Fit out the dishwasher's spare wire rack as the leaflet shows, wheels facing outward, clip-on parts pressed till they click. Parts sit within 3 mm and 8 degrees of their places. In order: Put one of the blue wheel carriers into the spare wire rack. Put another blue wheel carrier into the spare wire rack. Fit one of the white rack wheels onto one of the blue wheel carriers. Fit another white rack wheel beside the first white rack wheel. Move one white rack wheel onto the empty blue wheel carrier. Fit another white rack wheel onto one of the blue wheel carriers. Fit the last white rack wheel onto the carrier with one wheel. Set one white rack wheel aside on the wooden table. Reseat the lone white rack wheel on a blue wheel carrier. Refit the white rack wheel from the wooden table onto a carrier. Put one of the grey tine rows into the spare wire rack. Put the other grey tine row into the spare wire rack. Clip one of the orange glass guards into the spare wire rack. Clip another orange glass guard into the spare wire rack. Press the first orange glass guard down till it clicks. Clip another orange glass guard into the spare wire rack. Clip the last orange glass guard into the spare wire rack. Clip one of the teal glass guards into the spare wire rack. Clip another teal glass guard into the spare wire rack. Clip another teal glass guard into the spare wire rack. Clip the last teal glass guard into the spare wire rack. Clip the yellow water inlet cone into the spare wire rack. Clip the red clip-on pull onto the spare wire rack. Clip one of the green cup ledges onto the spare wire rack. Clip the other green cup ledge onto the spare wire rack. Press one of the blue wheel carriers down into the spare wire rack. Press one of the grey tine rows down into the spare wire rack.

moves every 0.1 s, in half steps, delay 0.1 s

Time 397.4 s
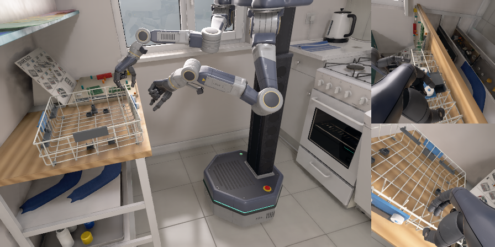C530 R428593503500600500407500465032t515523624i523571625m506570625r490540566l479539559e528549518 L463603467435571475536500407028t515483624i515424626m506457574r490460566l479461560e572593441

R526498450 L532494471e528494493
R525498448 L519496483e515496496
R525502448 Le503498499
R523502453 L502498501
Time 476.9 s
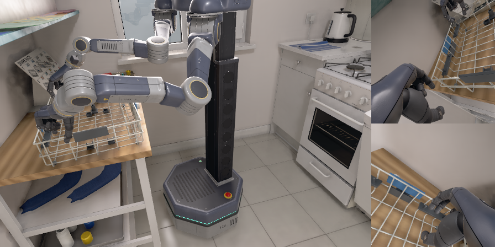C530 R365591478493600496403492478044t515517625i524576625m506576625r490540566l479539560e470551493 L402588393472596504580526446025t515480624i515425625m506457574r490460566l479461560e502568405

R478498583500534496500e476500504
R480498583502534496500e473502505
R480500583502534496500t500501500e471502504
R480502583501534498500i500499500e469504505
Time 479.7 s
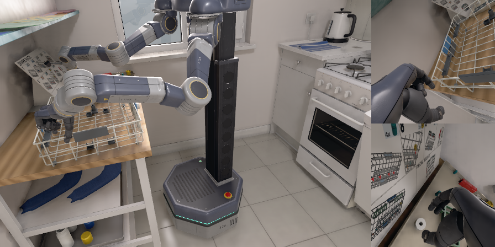C530 R334612569500600500468500595040t515519625i524574625m506575625r490540566l479539560e419559522 L402588393472596504580526446025t515480624i515425625m506457574r490460566l479461560e502568405

R504526502
R504534502
R501534503
R501530503
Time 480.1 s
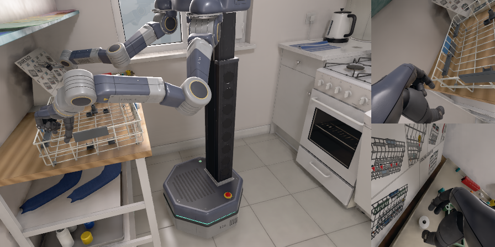C530 R334618569500600500468500595040t515519625i524574625m506575625r490540566l479539560e420561523 L402588393472596504580526446025t515480624i515425625m506457574r490460566l479461560e502568405

R501526503
R502518501
R501510503
hold
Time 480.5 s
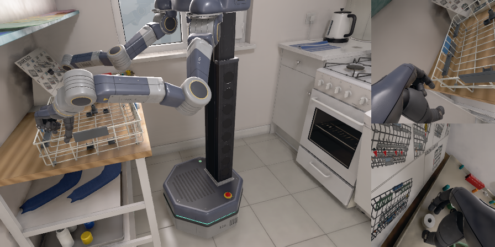C530 R334623569500600500468500595040t515519625i524574625m506575625r490540566l479539560e420564525 L402588393472596504580526446025t515480624i515425625m506457574r490460566l479461560e502568405

hold
Rt501500500
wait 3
R502500501
hold
hold
R503504499t500503500i500499500m500499500
Rt500510498i500496499m500496499r500500499l500500498
R503506499t501516497i499492499m500493498r500500497
Rt501517496i499492499m500492498l501500497
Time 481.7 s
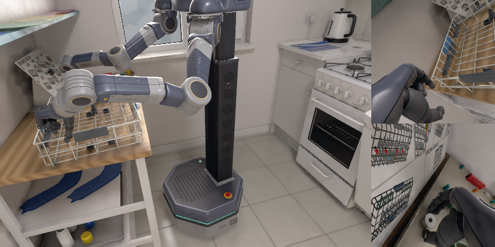C530 R334624568500600500468500595036t515522624i524573625m506573625r490540566l479539560e420564525 L402588393472596504580526446025t515480624i515425625m506457574r490460566l479461560e502568405

Rt501512497i499493499m500493499r500500497
Rt501508498i499492499m500494499r500500497l501501497
Rt501509498r500500497
Rt501510498i499492499m500494499r500500497l500500498
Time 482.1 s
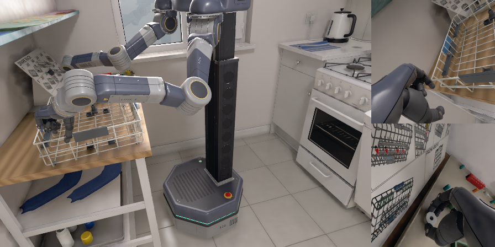C530 R334624569500600500468500595021t516532622i523568625m506568624r490540562l479539556e420564525 L402588393472596504580526446025t515480624i515425625m506457574r490460566l479461560e502568405

Rt501511497r500500497l500500498
Rt501512497i499491498m500493498l500500498
Rr500501498l500501498
Rl500501498
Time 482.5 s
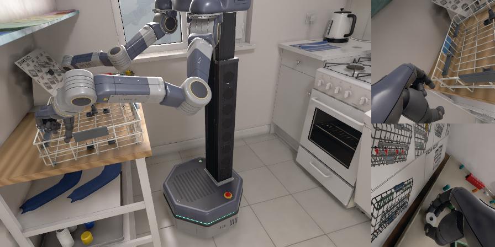C530 R334624569499600500468499595020t516532623i523568625m506567625r490540558l479540553e420564525 L402588393472596504580526446025t515480624i515425625m506457574r490460566l479461560e502568405

R503504499
R503500499t501513496r499501499l500501499
R502496501
R502488501
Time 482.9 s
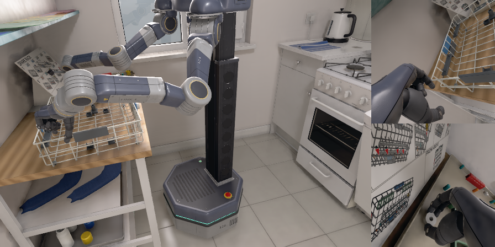C530 R334624568500600500468500595020t515532623i523567625m506567624r490541557l478541551e420564525 L402588393472596504580526446025t515480624i515425625m506457574r490460566l479461560e502568405

R503480504r500502499
R501468503e496480494
R501460503e495476493
R502460501
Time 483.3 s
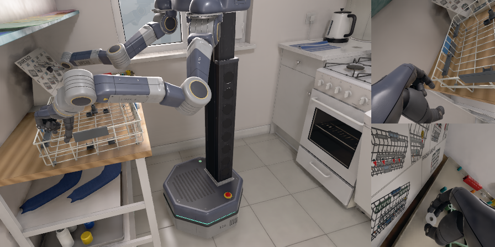C530 R334618568500600500468500595020t515532623i523567625m506567624r490543556l478542551e419562524 L402588393472596504580526446025t515480624i515425625m506457574r490460566l479461560e502568405

R501466503
R501478503
hold
hold
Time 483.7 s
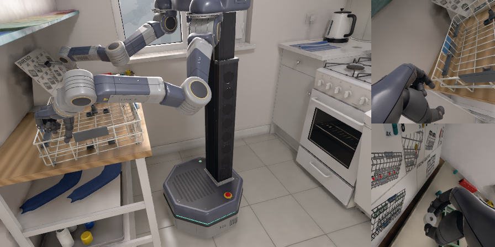C530 R334613569500600500468500595020t515532623i523567625m506567624r490543556l478542551e419559522 L402588393472596504580526446025t515480624i515425625m506457574r490460566l479461560e502568405

hold
R505494503500496500500 L503498504501494498500t500499500i500502500
R507488503500490500500 L503498504502486496500t500496500i500505500m500500498r500499498l500500498
R511482505500486500500 L505498503503476495500t500499500i500501500m500499500r500500501l501500500
R513476506500482500500 L507498503502470492500t500496500i500504500m500500498r500500499l500500499
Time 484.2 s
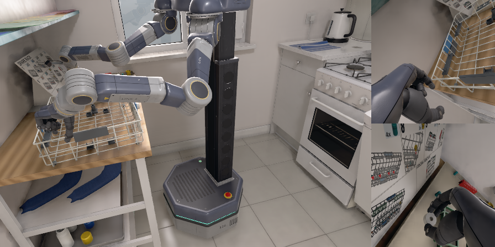C530 R334612569500600500465500594020t515532623i523567625m506567624r490543556l478542551e420559521 L402588393473596503583525451023t515479624i515427625m506457574r490460565l479461559e503568405

R512474508500480500500 L506498505503468490500t500501500i500499500m500500501r500500501l500500501
R510474507500480500500 L505498504503468490500i500500501
R510474507500480500500e508486484 L505498504504468491500i500499500m500500502
R510474507500480500500e508484484 L505498504503468493500i500501500e509494495
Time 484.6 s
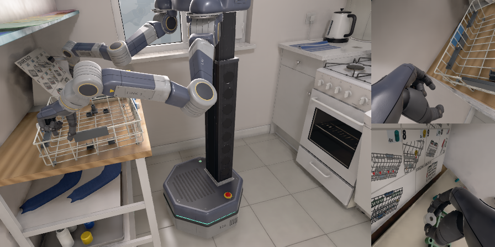C530 R336606570500600500452500588020t515532623i523567625m506567624r490543556l478542551e423558517 L403588393480598500594520472021t515478624i515427625m506457573r490460565l479461559e506570405

R512476508500480500500e508486488 L505498504502468492500t500495500i500506499m500500499r500500499l500500499
R513476506500480500500e508486488 L505496503503468490500t500498501i500502500m500499500r500500501l501500500
R514476509500480500500 L505498504503468490500t500497500i500504499r499500500
R512476508500480500500 L505500504503468490500t500501500i500499500m500500501r500500501l500500501
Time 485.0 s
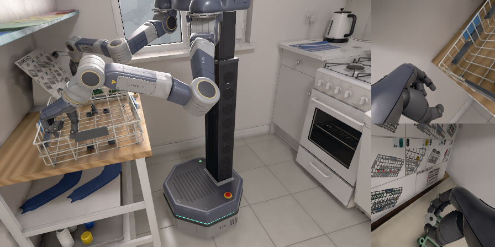C530 R339601571500600500439500579020t515532623i523567625m506567624r490543556l478542551e425554514 L404588393486599498599514496018t515476624i515430625m506457573r490460565l479461559e508568404

R513474506500480500500 L505498504504468491500
R513474506500480500500 L505498503504468491500t500501500
R513476506500480500500 L505498503502468492500t500495499i500504499m500500499r500500499l500500499
R510476507499482502500 L505498503502470492500t500499500i500501500m499500500r499500500l500500499
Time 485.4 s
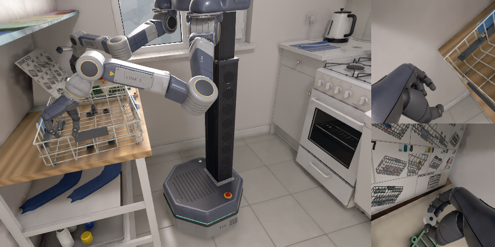C530 R341596572500600501427500569020t515532623i523567625m506567624r490543556l478542551e425551512 L405588394494600499598506521019t515477624i515430625m506456574r490460566l479461560e507567403

R508480506500484500500 L505498504502474492500t500497500i500503500m500500499r500500499
R506486505500488500500 L503498504501482494500t500502501i500498501m500500501r500500501
R505492504 L502498501502490496500t500497500i500503500m500500499r500500499
L502498501t500501500i500499500m500500501r500500501l500500501
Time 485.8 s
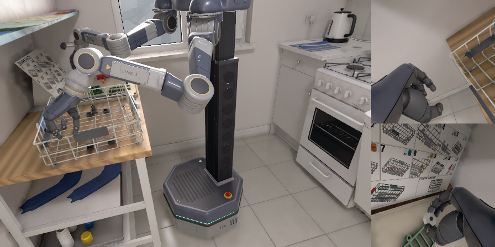C530 R343592573500600501420500559020t515532623i523567625m506567624r490543556l478542551e425548511 L406588394499600499592501539015t515474624i516432625m506457574r490460566l479461559e504566403

R502498501 Lt500501500
hold
B499500500
Li499500500 B493501497
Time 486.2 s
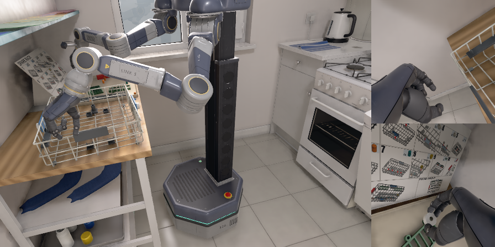C530 R343591573500600500419500559020t515532623i523567625m506567624r490543556l478542551e425548511 L406588394500600500591500541017t515475624i516431625m506457574r490460567l478461560e504566403

B482503493
B470505488
B459507483
B449509479
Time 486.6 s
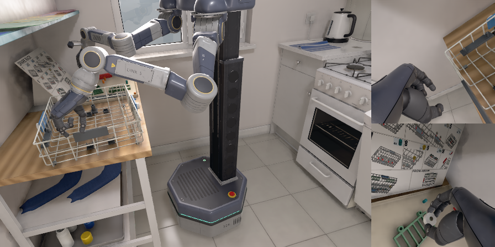C530 R353592580500600501421500561020t515532623i523567625m506567624r490543556l478542551e432548514 L411588399500600500593500538017t515475624i515431625m506457574r490460567l478461560e509566405

B442510477
B439511476
B439511475
B440511475
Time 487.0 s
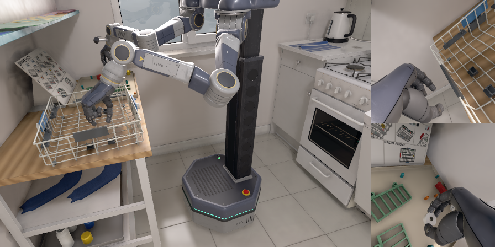C530 R383591597500600500426500567020t515532623i523567625m506567624r490543556l478542551e456548526 L429588413500600500595500531017t515475624i515431625m506457574r490460567l478461560e524566412

B445510477
B452508481
B462506485
B473504489
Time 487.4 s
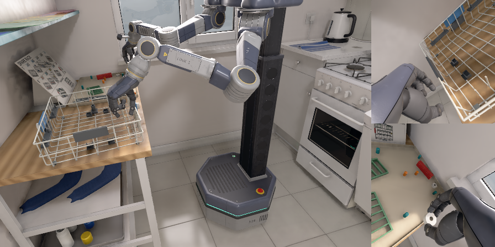C530 R411591611500600500430499572020t515532623i523567625m506567624r490543556l478542551e479548536 L445588424500600500597500525017t515475624i515431625m506457574r490460567l478461560e540566417

B486502494
hold
hold
hold
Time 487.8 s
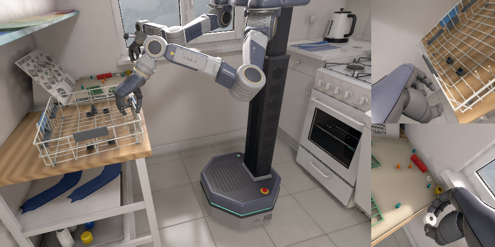C530 R417591614500600500431500573020t515532623i523567625m506567624r490543556l478542551e487548538 L448588426500600500597500524017t515475624i515431625m506457574r490460567l478461560e545566418

hold
L510494503499500502500
hold
R502500501
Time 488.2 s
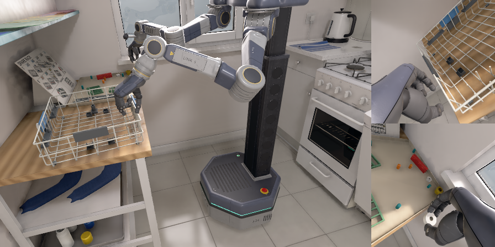C530 R417591614500600500431499573020t515532623i523567625m506567624r490543556l478542551e487548538 L448588426500600500597501524017t515475624i515431625m506457574r490460567l478461560e545566418

hold
hold
hold
R507500490500494504500 L503498508
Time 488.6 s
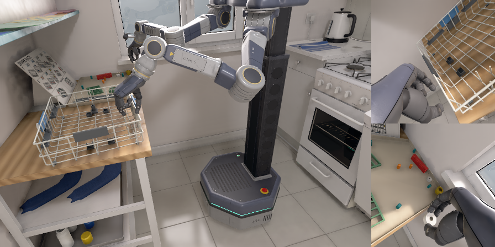C530 R417591614500600501431500573020t515532623i523567625m506567624r490543556l478542551e487548538 L447588426500600500597500524017t515475624i515431625m506457574r490460567l478461560e545566418

R512502479502488510500 L501500516500498500500
R519502465504480515500 L500502527
R524504454503476517500 L500502533500496500500
R526504450505474518500e549520459 L499500535
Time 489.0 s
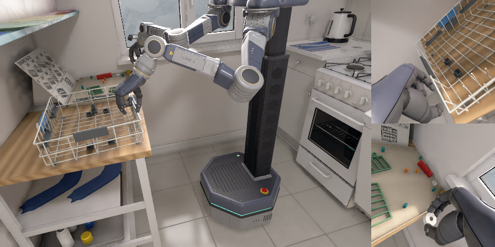C530 R419592608491600502424492564020t515532623i523567625m506567624r490543556l478542551e492550533 L447588430500600500597500525017t515475624i515431625m506457574r490460567l478461560e544566419

R525502452504474520500 L498500537500496500500
R525502452504474520500 L498502537500496500500
R525502452504472520500 L496504536500496500500
R525504452504472520500 L496504536
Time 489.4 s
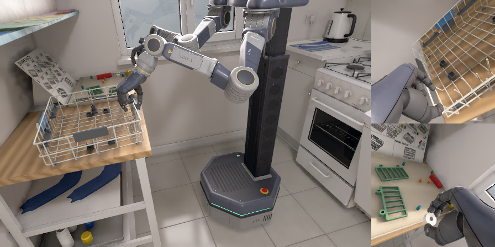C530 R424592596477597502415478548020t515532623i523567625m506567624r490543556l478542551e503556525 L447589437500600500596500528017t515475624i515431625m506457574r490460567l478461560e541568421

R525506452502474519500 L496502536500496500500e485496508
R525506452502474519500 L497502534e483494507
R523504453504472520500 L499502535500496500500
R521504452504472520500e562556510 L499502535500496500500
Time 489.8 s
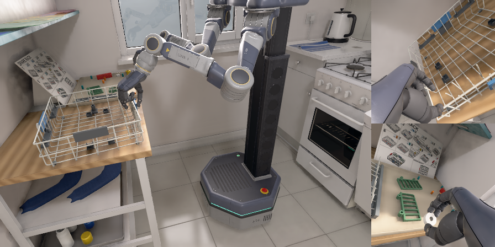C530 R428593586463593499411464529020t515532623i523567625m506567624r490543556l478542551e517568523 L445590445500600500595500530017t515475624i515431625m506457574r490460567l478461560e538567422

R521504452504472520500e564550515 L496500536
R523504451502472519500 L498502537500496500500
R525502452502474519500 L499502535
R527504453504474520500 L499502535500496500500
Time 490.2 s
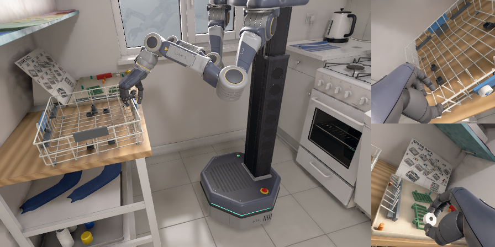C530 R432594574450586493413451509020t515532623i523567625m506567624r490543556l478542551e532580526 L445591452500600500594500533017t515475624i515431625m506457574r490460567l478461560e535568425

R527504453504472520500 L498504532
R524504454502472519500 L498510528500498500500
R523504453502472519500e553532541 L499518520500498500500
R523506453504472520500e550526540 L501526512
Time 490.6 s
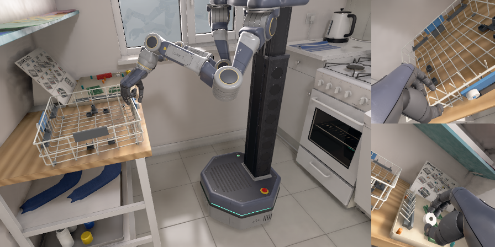C530 R437594563440579484422438490020t515532623i523567625m506567624r490543556l478542551e548590535 L444593458500600500594500535017t515475624i515431625m506457574r490460567l478461560e532569427

R523506451503474521500e549522537 L502528505
R522508444499480524500e549504517 L502524501
R518512435494488526500e546480487 L502518501
R515516427491494529500e542464467
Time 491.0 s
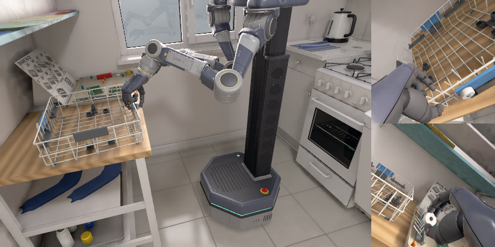C530 R441596551431568474437426477020t515532623i523567625m506567624r490543556l478542551e559594541 L444598459500600500594500535017t515475624i515431625m506457574r490460567l478461560e533572429

R518520422490498531500e532456457 L502502501
R518522420488500530500e516448448
R516522421488500530500e495448446
R513520422489500532500e484462459
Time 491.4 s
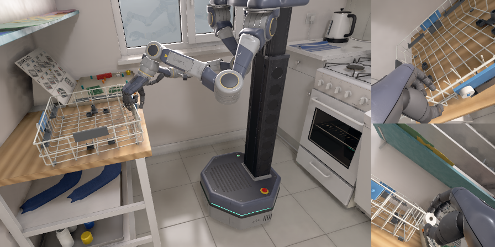C530 R444600533419549468454413483020t515532623i523567625m506567624r490543556l478542551e566584532 L444599459500600500594500535017t515475624i515431625m506457574r490460567l478461560e533572429

R513520422488500534500
R513520422489500532500
R513518422489500532500
R514518420489500532500
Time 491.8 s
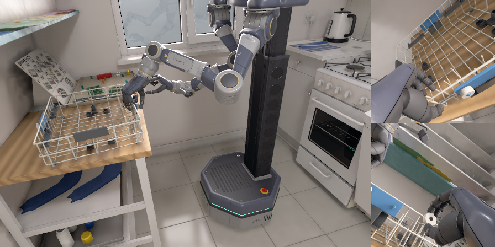C530 R447603516409525465477403491020t515532623i523567625m506566624r490543556l478542551e562579526 L444599459500600500594500535017t515475624i515431625m506457574r490460567l478461560e533572429

R514518425488500530500
R512516439491500524500
R507512457494500517500e448502497
R504504478496498509500e462494491
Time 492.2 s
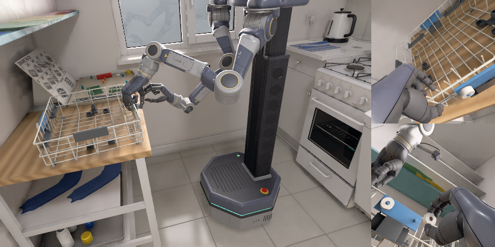C530 R449606500406503465498400499020t515532623i523567625m506566624r490543556l478542551e553581526 L444599459500600500594500535017t515475624i515431625m506457574r490460567l478461560e533572429

Re485496495
hold
hold
Lt500496500i500504500
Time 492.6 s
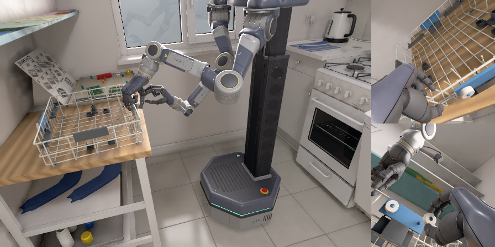C530 R449606499406500465500400500020t515532623i523567625m506566624r490543556l478542551e548580525 L444599459500600500594500535017t515475624i515431625m506457574r490460567l478461560e533572429

L501500503t500495500i500505500
Li500505500
Lt500496500i500505500
Lt500496500i501505500
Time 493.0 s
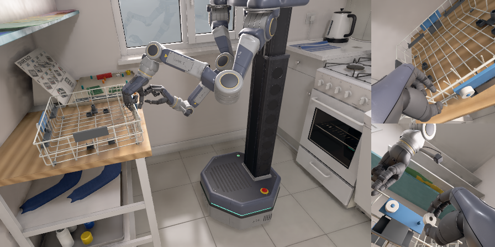C530 R449607498407500464500400500020t515532623i523567625m506566624r490543556l478542551e548580525 L444599459500600500594500535010t515471624i515435625m506457574r490460567l478461560e533572429

Lt500496500i501505500
Lt500496500i501505500
Lt500496500i500505500
Lt500496500i500505500
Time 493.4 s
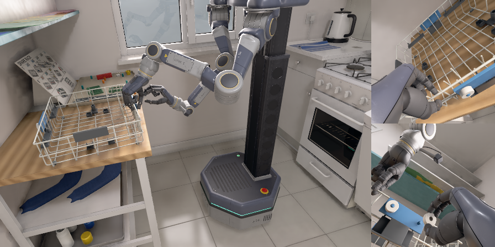C530 R449607499407500464500400500020t515532623i523567625m506566624r490543556l478542551e548580525 L444599459500600500594500535002t515466624i516442626m506457574r490460567l478461560e533572429

Lt499496500i500505500
Lt500496500i501505500
Lt500496500i500501500
R499498502496500500500 Lt500495500
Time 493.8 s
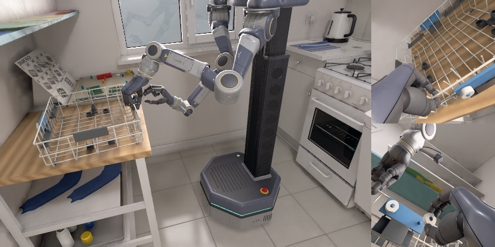C530 R449607499407500464500400500020t515532623i523567625m506566624r490543556l478542551e548580525 L444599459500600500594500535000t515461625i516445626m506457574r490460567l478461560e533572429

R496498500490500497500 Lt501494498i502510497m500500499r500500499l501500499
R489498499485502495500 Lt502481492i504523490m500500497r500500497l501500497
R487498498481502493500 Lt504470484i507534482
R488498497478502494500 Lt504467482i507535479m500500497r500500497l501500497
